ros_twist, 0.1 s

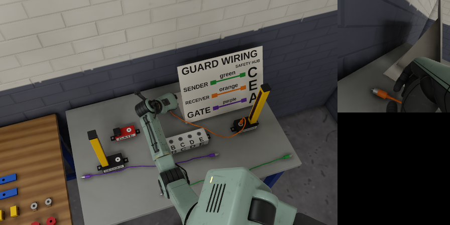R 522 -588 24, 21 -24 -95, -55 -83 9, 12, tips 23 34 129, 23 78 131, 8 53 89, -13 48 80. Base. Camera 98 188 1376, 24 -47 -85, -89 -45 -1

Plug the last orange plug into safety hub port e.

twist: {linear: {x: 0.038, y: -0.063, z: -0.051}, angular: {x: 0.00, y: 0.00, z: 0.00}}
gripper: {position: 0.013}
thumb: {thumb_x: 0.000, thumb_y: 0.000, thumb_z: 0.000}
index: {index_x: 0.000, index_y: 0.000, index_z: 0.000}
middle: {middle_x: 0.000, middle_y: 0.000, middle_z: 0.000}
ring: {ring_x: 0.000, ring_y: 0.000, ring_z: 0.000}
cmd_vel: {linear: {x: 0.000, y: 0.000}, angular: {z: 0.00}}
